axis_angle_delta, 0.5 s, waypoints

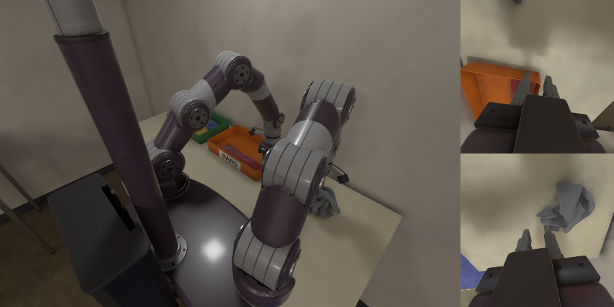R 470 -102 136, 0 0 -100, 100 0 0, 30. L 477 109 135, 0 0 -100, -100 0 0, 30. Base. Camera -124 -299 760, 53 57 -62, 72 -69 -3

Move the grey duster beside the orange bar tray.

right position: 1.0 -3.9 -0.1; rotation: -0.68 0.12 -0.72 0.1
left position: -0.9 -1.7 -0.1; rotation: 0.00 0.01 1.00 11.5; gripper: 3.3
